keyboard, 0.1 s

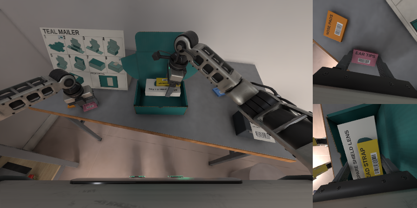R 52 397 366, -21 98 1, 2 0 100, 83. L -356 507 334, -4 99 10, 91 0 42, 68. Base. Head 0 56. Camera 521, 0 83 56, 100 0 0

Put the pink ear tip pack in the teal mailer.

R> f3 x4 L> x4
